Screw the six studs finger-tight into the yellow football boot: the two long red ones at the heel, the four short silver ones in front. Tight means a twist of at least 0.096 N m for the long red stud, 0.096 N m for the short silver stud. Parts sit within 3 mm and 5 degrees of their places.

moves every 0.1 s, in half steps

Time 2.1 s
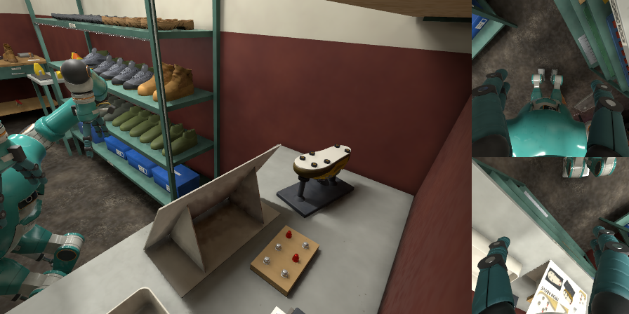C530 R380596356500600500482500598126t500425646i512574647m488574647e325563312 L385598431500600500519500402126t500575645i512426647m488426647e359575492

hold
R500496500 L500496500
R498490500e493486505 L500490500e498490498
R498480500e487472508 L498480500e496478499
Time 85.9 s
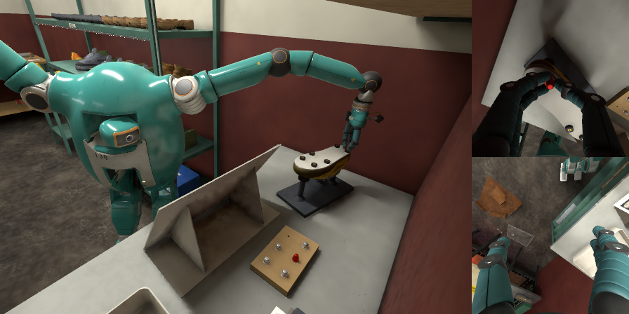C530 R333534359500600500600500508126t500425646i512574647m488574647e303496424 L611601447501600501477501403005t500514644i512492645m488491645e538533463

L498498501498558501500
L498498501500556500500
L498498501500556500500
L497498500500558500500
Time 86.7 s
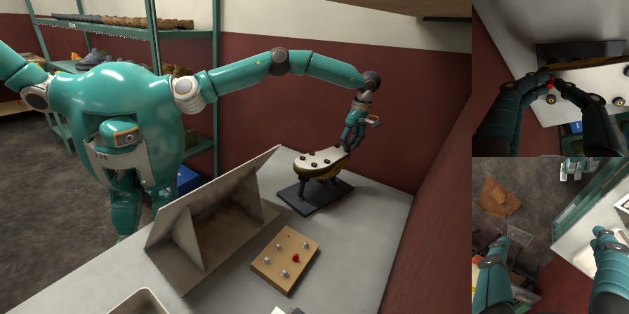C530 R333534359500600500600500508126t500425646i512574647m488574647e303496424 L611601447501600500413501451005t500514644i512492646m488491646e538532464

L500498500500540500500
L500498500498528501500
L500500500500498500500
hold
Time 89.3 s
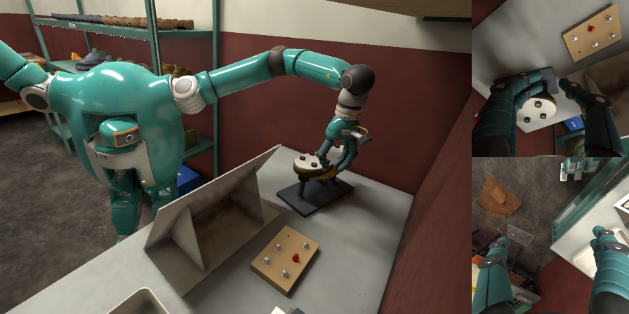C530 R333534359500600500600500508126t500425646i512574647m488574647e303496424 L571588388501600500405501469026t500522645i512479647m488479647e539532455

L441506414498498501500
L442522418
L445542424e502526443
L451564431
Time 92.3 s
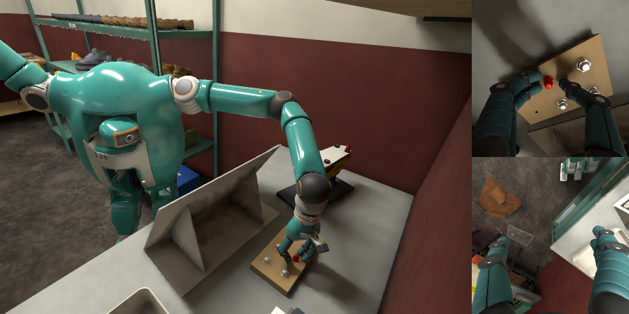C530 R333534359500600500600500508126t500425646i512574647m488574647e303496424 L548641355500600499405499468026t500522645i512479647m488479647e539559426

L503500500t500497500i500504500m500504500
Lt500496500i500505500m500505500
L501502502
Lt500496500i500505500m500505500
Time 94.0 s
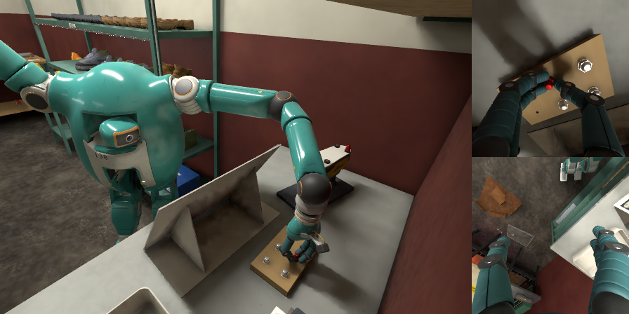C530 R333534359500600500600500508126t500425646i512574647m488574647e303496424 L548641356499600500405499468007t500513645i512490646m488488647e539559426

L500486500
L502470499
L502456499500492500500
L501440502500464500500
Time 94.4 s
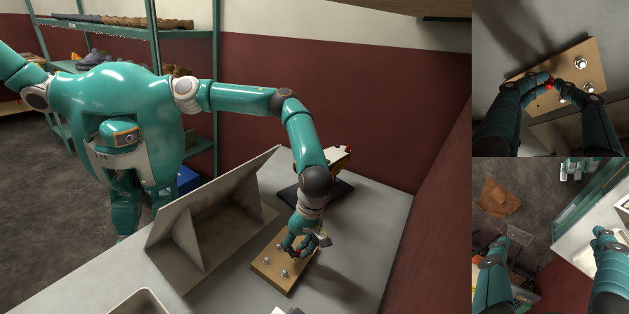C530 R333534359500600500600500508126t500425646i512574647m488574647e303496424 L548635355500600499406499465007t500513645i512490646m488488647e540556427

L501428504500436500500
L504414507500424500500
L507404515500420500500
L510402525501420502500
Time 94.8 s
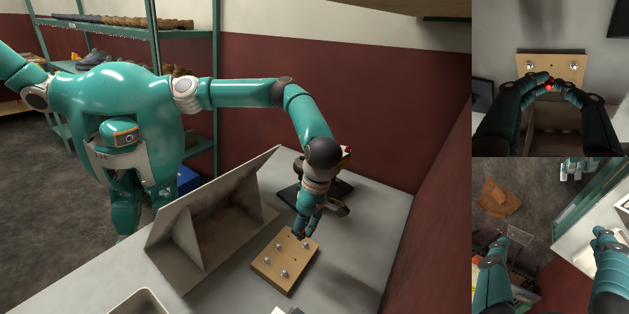C530 R333534359500600500600500508126t500425646i512574647m488574647e303496424 L549616357500600499438499421007t500513645i512490646m488488647e540548432

L514406533501422502500
L520412540500422500500
L525416549502420499500
L534424557501420502500
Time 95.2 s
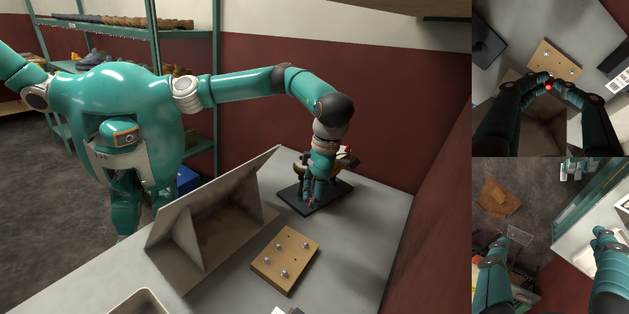C530 R333534359500600500600500508126t500425646i512574647m488574647e303496424 L553596366501600499495499400007t500513645i512490646m488488647e540540440

L542436566501420502500
L550456573501420502500
L555476579500420500500
L555490585502422499500
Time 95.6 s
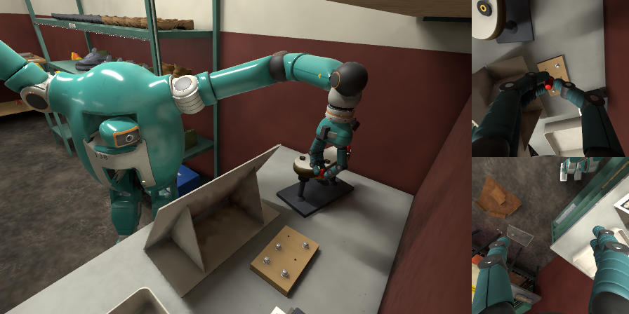C530 R333534359500600500600500508126t500425646i512574647m488574647e303496424 L564586382500600499554499416007t500513645i512490646m488488647e539533453

L551496587502422499500
L553500589500422500500e486480556
L556502589500422500500
L553502586500422500500
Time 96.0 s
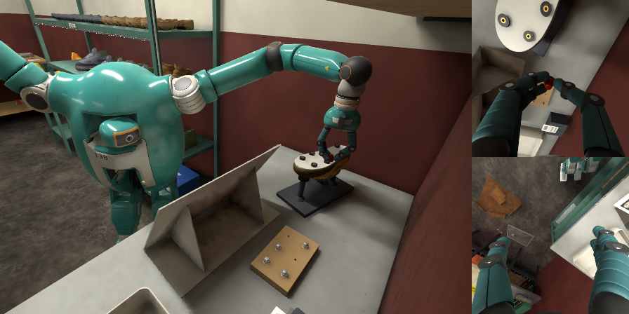C530 R333534359500600500600500508126t500425646i512574647m488574647e303496424 L576585402501600500592499461007t500513645i512490646m488488647e536528465

L553500586500422500500
L552500584500422500500
L550502586500420500500
L550502588502420499500e491494520
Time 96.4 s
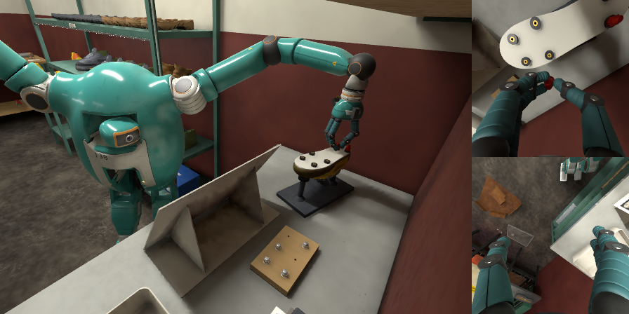C530 R333534359500600500600500508126t500425646i512574647m488574647e303496424 L588586421500600500598500521007t500513645i512490646m488488647e533524472

L551502590503422500500e494498515
L548498590500422500500e498498510
L546496587500422500500e499500506
L543498576500422500500
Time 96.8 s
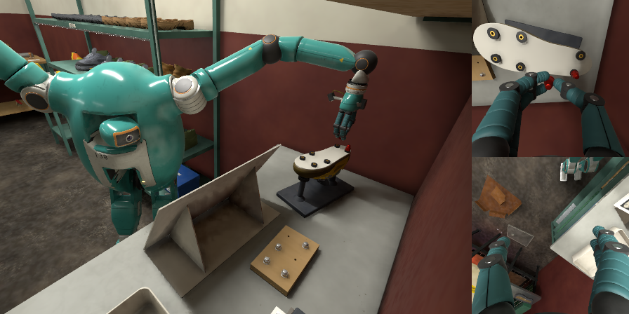C530 R333534359500600500600500508126t500425646i512574647m488574647e303496424 L599585441500600500568500574007t500513645i512491646m488488647e532524474

L539500566502422499500
L532506554502422499500
L526508544502424499500
L517512530500440500500
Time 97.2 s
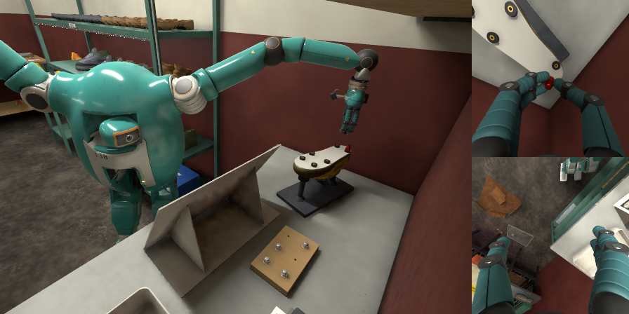C530 R333534359500600500600500508126t500425646i512574647m488574647e303496424 L606586454500600501514499599007t500513645i512491646m488488647e534526471

L508514516500458500500
L504508507502478499500
L501504502
L500502500500500500500
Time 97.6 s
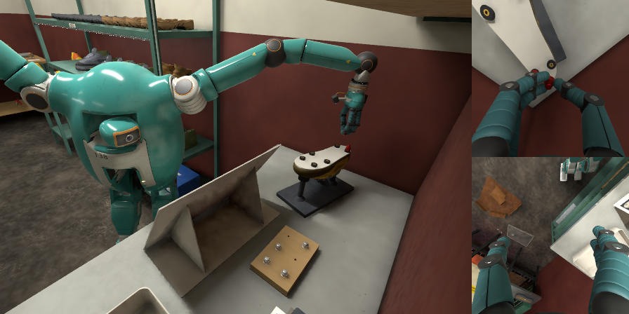C530 R333534359500600500600500508126t500425646i512574647m488574647e303496424 L607588456500600501494499600007t500513645i512491646m488488647e534526471

hold
hold
L497510500
L493522501m500509496
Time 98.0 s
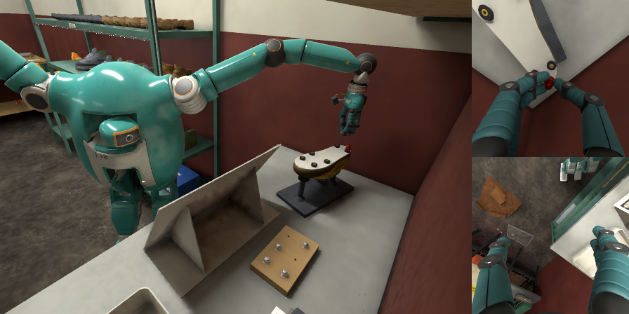C530 R333534359500600500600500508126t500425646i512574647m488574647e303496424 L607590456500600501494499600007t500513645i512491646m488488647e534526471

L485534504
L482540507e491496523
L488532505
L497520500
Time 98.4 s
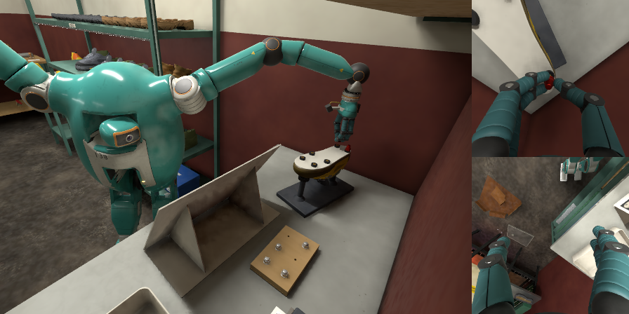C530 R333534359500600500600500508126t500425646i512574647m488574647e303496424 L604597457500600501495499600007t500513645i512491646m488489646e533526474

L502510499
L502506499
hold
hold
hold
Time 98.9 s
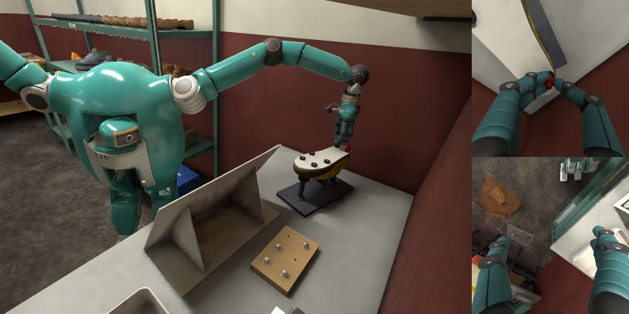C530 R333534359500600500600500508126t500425646i512574647m488574647e303496424 L604598457500600501495499600007t500513645i512491646m488489646e533526474

hold
L500502500
L500506500
L500508500
L500508500
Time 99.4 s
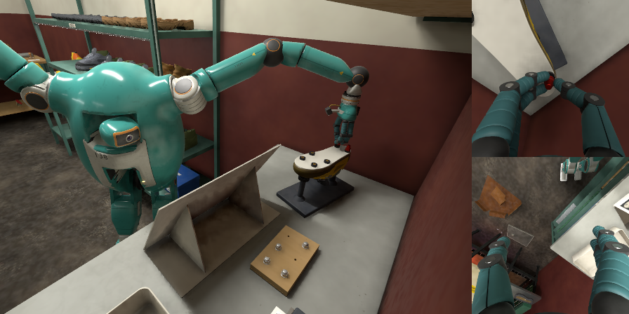C530 R333534359500600500600500508126t500425646i512574647m488574647e303496424 L604600457500600501494499600007t500513645i512491646m488489646e533526474

L500508500
L500508500
hold
L500500500
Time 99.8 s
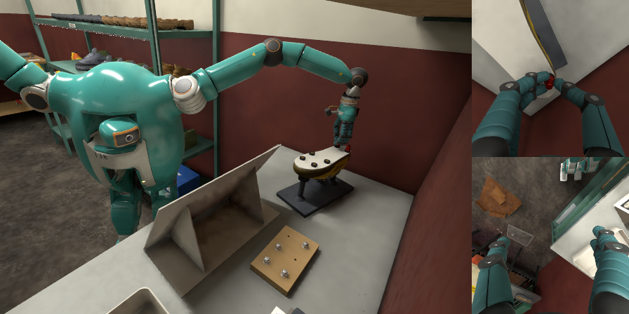C530 R333534359500600500600500508126t500425646i512574647m488574647e303496424 L604600457500600501495499600007t500514645i512491646m488489646e533527474

hold
hold
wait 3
L502502499500516500500
L500502500500536500500
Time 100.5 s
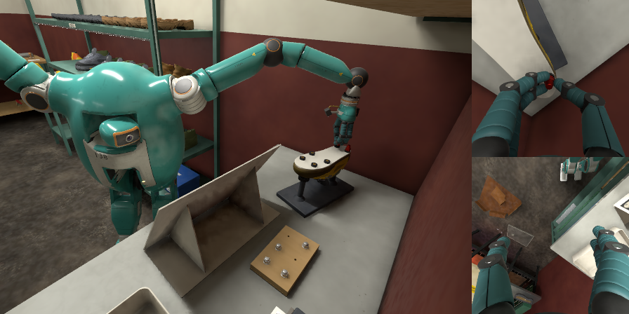C530 R333534359500600500600500508126t500425646i512574647m488574647e303496424 L604600457500600501499499600007t500514645i512491646m488489646e533527474

L500502500500566500500
L500504500501594502500
L502504499500606503500
L502504499500608503500e502514509
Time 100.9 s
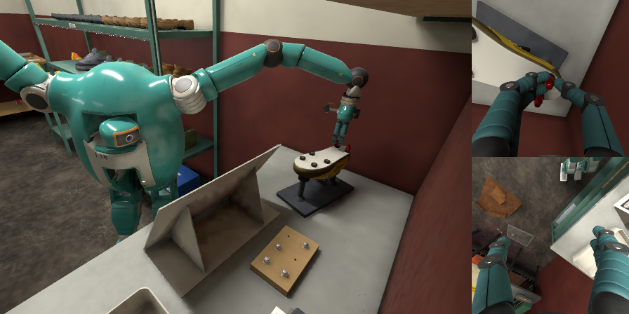C530 R333534359500600500600500508126t500425646i512574647m488574647e303496424 L605601457500600500560500580007t500514645i512491646m488489646e534528474

L499504498500608500500i500503499m500507498
L499504498500608500500
L499504498501610502500
L499504498501610502500
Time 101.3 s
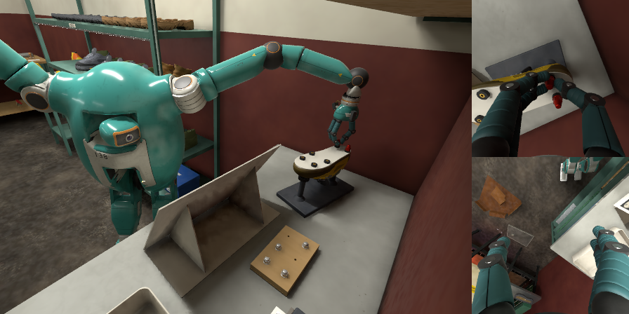C530 R333534359500600500600500508126t500425646i512574647m488574647e303496424 L605601457500600501599500511007t500514645i512491646m488490646e534529476

L498504501500610500500e499512511
L498504501500610500500
L498504501501608502500
L498502501501610502500
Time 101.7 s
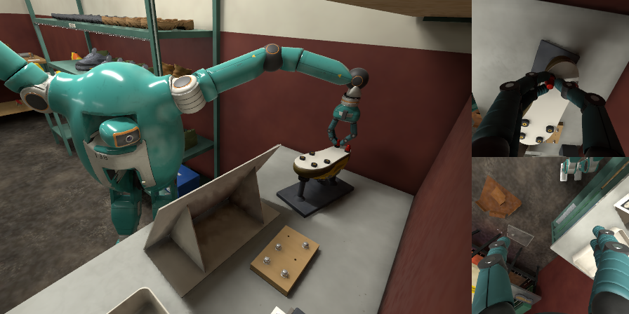C530 R333534359500600500600500508126t500425646i512574647m488574647e303496424 L605601456500600501574500433006t500514645i512491646m488491646e534532478

L498502501500610500500m500504498e500510513
L498502501500608500500
L500502503500608500500
L500502503501608502500
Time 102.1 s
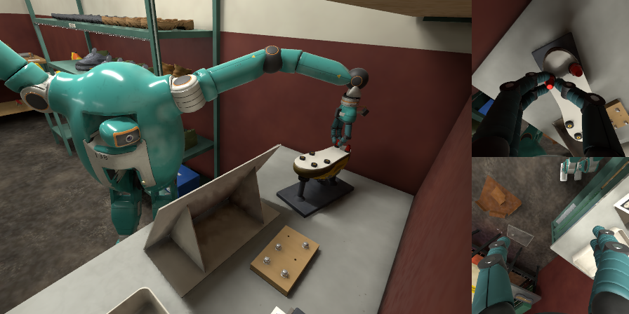C530 R333534359500600500600500508126t500425646i512574647m488574647e303496424 L604601456501600501500501400006t500514645i512491646m488491646e534533479

L500502503501608502500e500512510
L500502503500610500500
L501504504498610501500
L501504504500608500500
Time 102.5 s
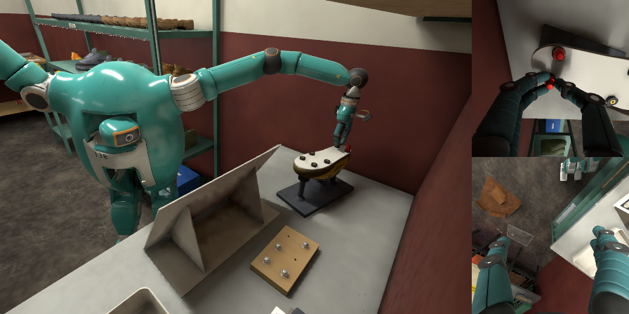C530 R333534359500600500600500508126t500425646i512574647m488574647e303495424 L604601456500600500426500433006t500514645i512491646m488491645e534535481

L503502503500608500500e501512504
L503500503500602500500
L503492503500562500500
L501484502500520500500
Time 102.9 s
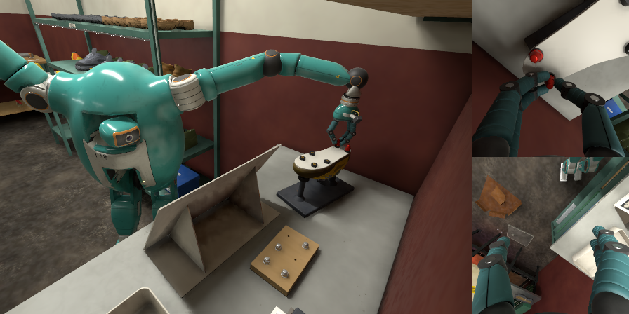C530 R333534359500600500600500508126t500425646i512574647m488574647e303496424 L604600456500600500400500494006t500514645i512491646m488491645e534537482

L503484500
L503492500500500500500i500505498
L503498500m500502500
hold
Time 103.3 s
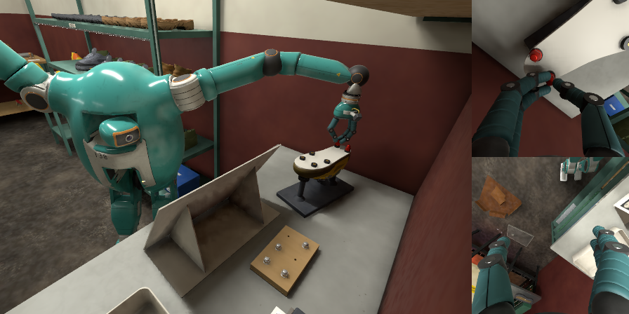C530 R333534359500600500600500508126t500425646i512574647m488574647e303496424 L604599456500600500400500496001t500512644i512493646m488494644e534536481

hold
L503498500500494500500t500498499i500499500m500497501
L503498500500486500500t500505501i500491501m500490502
L500500500499466498500t500510501i500486501m500485502
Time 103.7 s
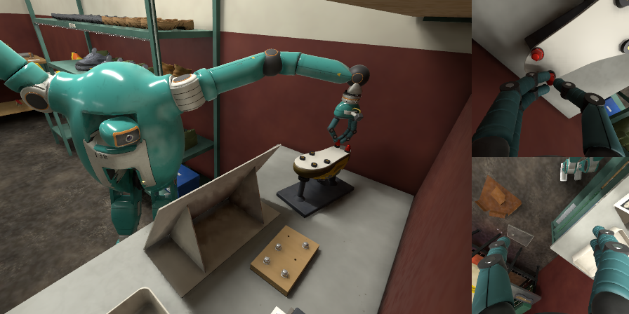C530 R333534359500600500600500508126t500425646i512574647m488574647e303496424 L604598456500600500401500489008t500514645i512489646m488489646e534536481

L500500500499442498500t500510501i500487501
L500500500500418500500e499498498
L502500499500400500500t500503500
L500500500500392500500
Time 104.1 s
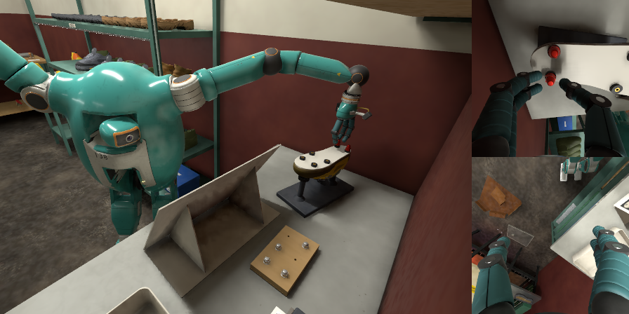C530 R333534359500600500600500508126t500425646i512574647m488574647e303496424 L604599456500600500422500438026t500523646i512479647m488480647e534535481

L500500500502392499500m500499500
L500500500502390499500e500496497
L500500500500390500500
L501500502499390498500
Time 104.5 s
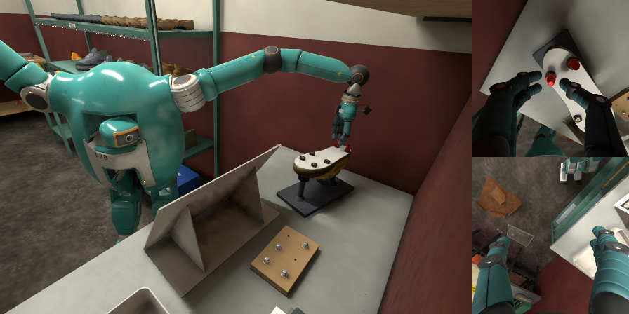C530 R333534359500600500600500508126t500425646i512574647m488574647e303496424 L604599457500600501505501400027t500523645i512479647m488479647e534533480

L500498500500392500500
L500498500500392500500
L500500500500390500500e499494496
L500500500500390500500
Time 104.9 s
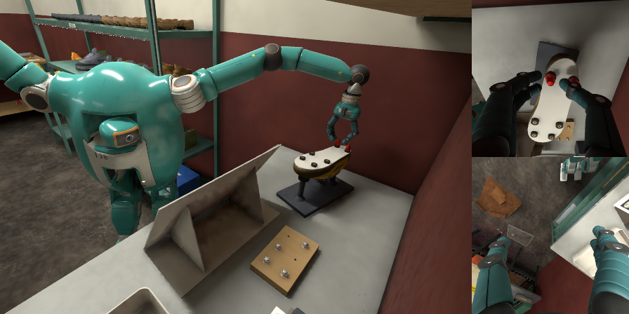C530 R333534359500600500600500508126t500425646i512574647m488574647e303496424 L604598456500600501577500437027t500523645i512479647m488479647e534531478

L500500500500390500500
L500500500502392499500
L499502498502392499500e499496496
L502504499500390500500
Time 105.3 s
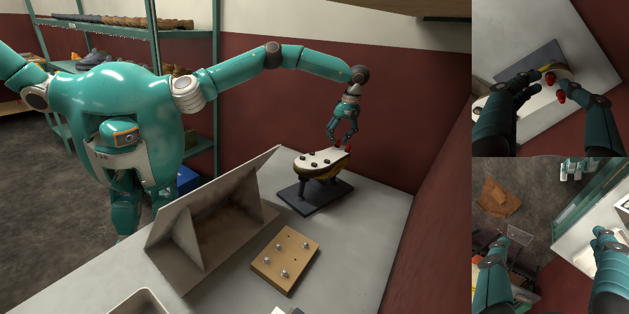C530 R333534359500600500600500508126t500425646i512574647m488574647e303496424 L604599456500600501599500514027t500523645i512479647m488479647e534529477

L503506500499390498500
L501506502500390500500
L498506501500398500500
L499506498500424500500e500498500
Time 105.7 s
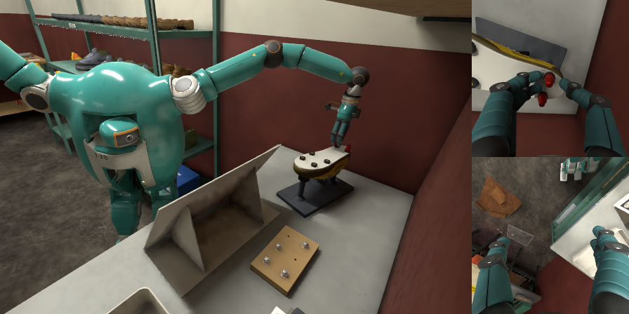C530 R333534359500600500600500508126t500425646i512574647m488574647e303496424 L605600457500600501565500576027t500523645i512479647m488479647e534528474

L500506497500452500500
L502504499500476500500
hold
hold
hold
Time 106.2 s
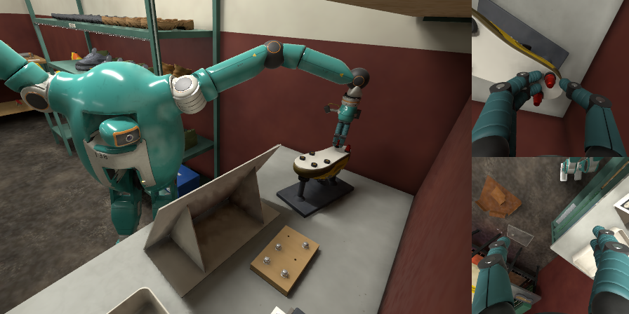C530 R333534359500600500600500508126t500425646i512574647m488574647e303496424 L605601456499600501546500589027t500523645i512479647m488479647e534528474

L498500501t500492500i500508500m500509500
L497500503t500498499i500502499m500502499
Lt500490497i500508498m500508498
L500500500500502500500t500495500i500505500m500505500
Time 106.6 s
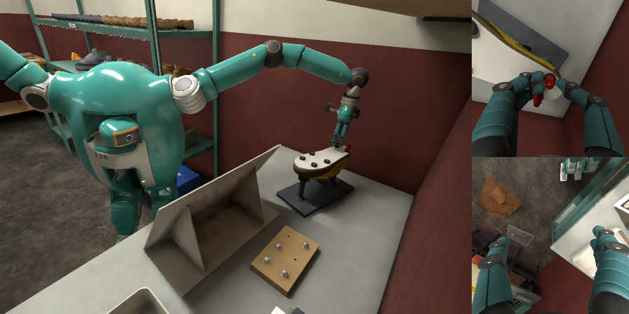C530 R333534359500600500600500508126t500425646i512574647m488574647e303496424 L604601457499600501546500589018t500518644i512483646m488483646e534528475

L499500498500518500500t500497501i500503501m500503501
L500500497500540500500t500504502i500503501m500503501
L500500497500570500500t500498499i500501499m500502499
L500500500500594500500t500488495i500508496m500508496
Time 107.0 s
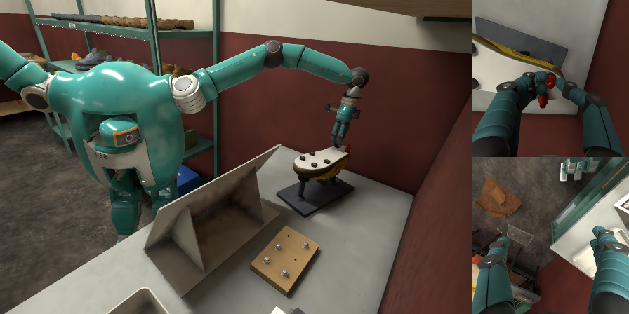C530 R333534359500600500600500508126t500425646i512574647m488574647e303496424 L604601456500600501572500570012t500517646i512487646m488488647e534528475

L498500501500602500500t500478490i500514493m500515493e500510510
L499500498500604500500t500477489i500515494m500516493
L499500498500606500500
L499500498501606502500i500510496m500516493
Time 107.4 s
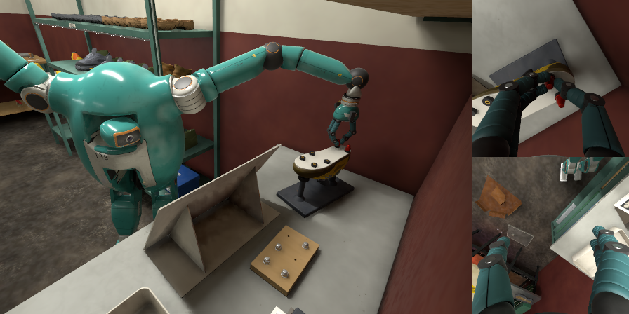C530 R333534359500600500600500508126t500425646i512574647m488574647e303496424 L605601456500600501600500498005t500513645i512493644m488490645e534530477

L497500500501606502500e503512510
L497500500498606501500
L497500500498606501500
L496500501501604502500
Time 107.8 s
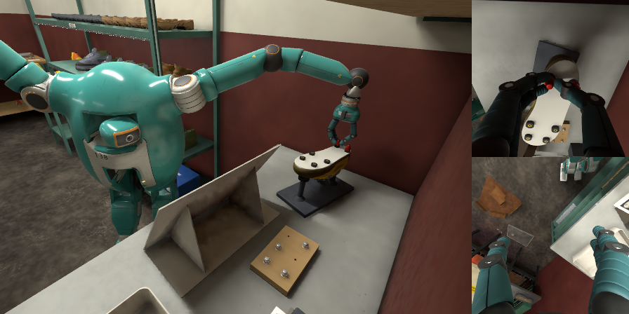C530 R333534359500600500600500508126t500425646i512574647m488574647e303496424 L605601456500600500574500433005t500513644i512493644m488490645e534532478

L496500501501604502500
L497500503500604500500e499510511
L497500503500606500500
L497500503500606500500
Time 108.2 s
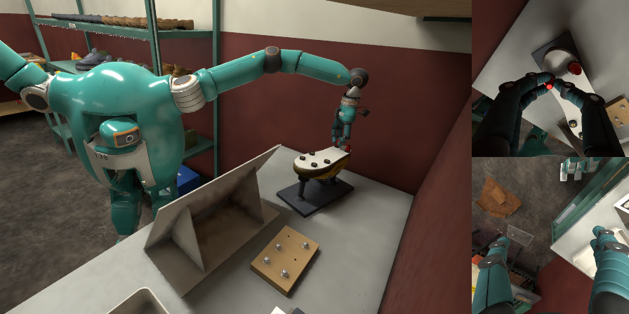C530 R333534359500600500600500508126t500425646i512574647m488574647e303496424 L604601456501600500504500400005t500513644i512492644m488490645e534534480

L498500504500606500500
L498500504501606502500e500512510
L498500504501606502500
L501500504500606500500
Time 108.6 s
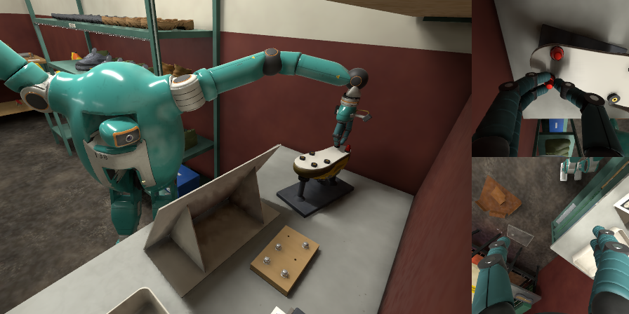C530 R333534359500600500600500508126t500425646i512574647m488574647e303496424 L604601456500600500423501436004t500513644i512492644m488490645e534536481

L500500503500604500500
L500500503501598502500
L501500502501560502500e501510502
hold
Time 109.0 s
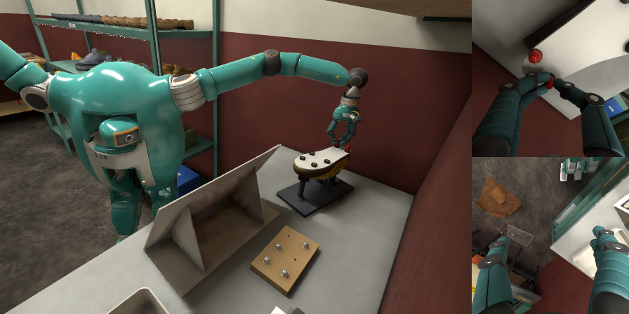C530 R333534359500600500600500508126t500425646i512574647m488574647e303496424 L604601456500600501400500496004t500513644i512492644m488490645e534537482

hold
L501500502500500500500
hold
Lt500485493i500508497m500512495
L501500502500496500500t500495498i500503499m500504499
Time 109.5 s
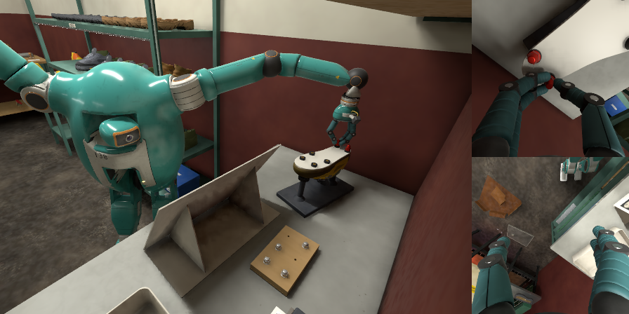C530 R333534359500600500600500508126t500425646i512574647m488574647e303496424 L604601456500600501400500497005t500513644i512492644m488490645e534537482

L501498502500488500500t500501500i500499500m500499500
L501498502500466500500t500502500i500498500m500498500
L501500502500442500500t500503500i500496500m500497500
L501500502500420500500t500504499i500495500m500496499
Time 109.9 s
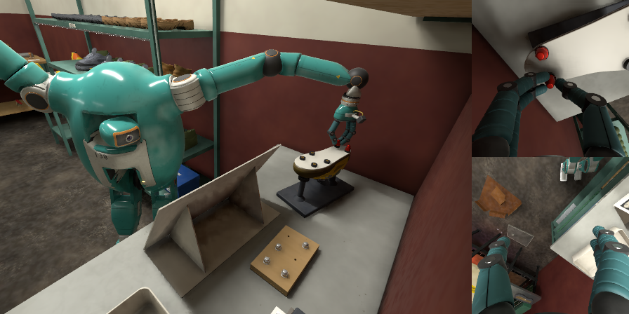C530 R333534359500600500600500508126t500425646i512574647m488574647e303496424 L604601456500600501406500465011t500516645i512490644m488487646e534536481

L500500500499400498500t500507500i500489501m500492500
L500500500499392498500i500488502e500496500
L500500497500390500500i500491502m500494501
L500500497500390500500t500501501i500496502
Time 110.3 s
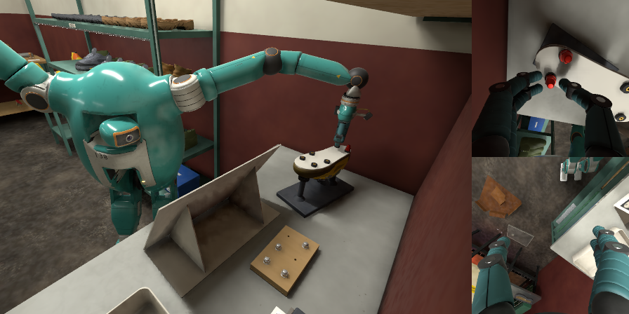C530 R333534359500600500600500508126t500425646i512574647m488574647e303496424 L604601456500600500453500412025t500522645i512479646m488481646e534535481

L499500498500392500500
L500500500500392500500i500501500e499494496
L500500500502390499500i500501500
L500500500500390500500
